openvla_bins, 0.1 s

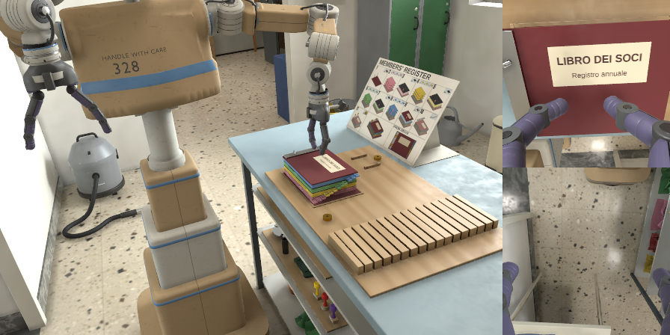R -369 -66 833, 10 88 46, 93 -24 26, 126, tips 0 -74 146, 0 74 147. L 208 -63 1278, 6 90 44, 32 40 -86, 34, tips 0 25 146, 0 -25 147. Base. Camera 679, -10 -88 -46

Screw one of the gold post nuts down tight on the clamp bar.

128 128 128 128 128 128 255 128 128 128 128 128 128 128 128 128 128 128 128 70 128 128 128 128 128 128 134 128 128
